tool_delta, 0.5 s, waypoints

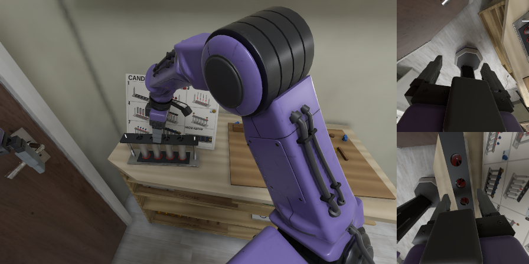R -144 420 443, -19 98 2, 5 -1 100, 66. L -412 320 195, 0 100 0, 83 0 56, 94. Base. Head -34 43. Camera 1426, 0 69 73, 100 0 0

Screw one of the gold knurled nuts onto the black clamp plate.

R309499468505492473492 L500500500 B500500500
